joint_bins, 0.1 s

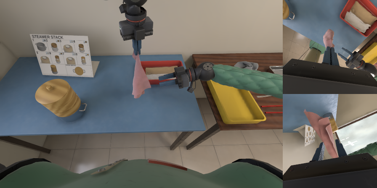R joints 58 66 -82 128 139 -30 -67, 543 -102 275, -4 96 -28, -98 1 19, 37. L joints 114 33 -106 125 105 -77 -73, 579 16 423, 0 0 -100, 34 -94 0, 2. Torso joints 805. Base. Head 0 55. Camera 135 -3 753, 57 0 -82, 0 -100 0

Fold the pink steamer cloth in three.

129 128 128 129 127 128 129 92 128 128 129 127 128 127 122 0 127 128 128 128 128 128
